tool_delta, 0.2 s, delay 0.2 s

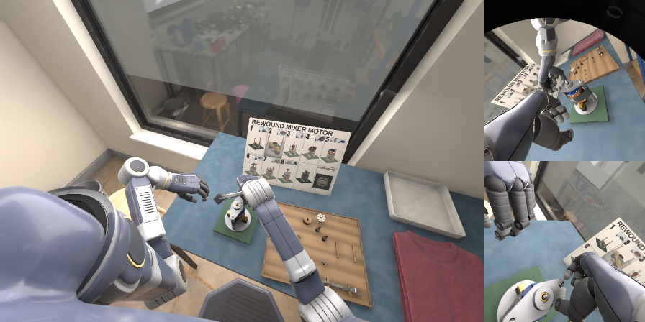R 6 631 343, 0 100 0, -19 0 98, 7, tips 18 31 106, 18 62 108, 7 43 73, -10 40 66, -21 39 59. L -159 610 319, 20 98 3, -97 21 -13, 19, tips 15 -30 125, 21 -64 125, 4 -65 126, -12 -65 122, -28 -67 109. Base. Camera 764, 0 77 63, 100 0 0

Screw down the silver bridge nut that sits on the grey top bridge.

R505498498500500475499t500500500i500500500m500500502r500500499l500500500 L500500500t500500500i500500500m500500501r500500500l500500500 B500500500
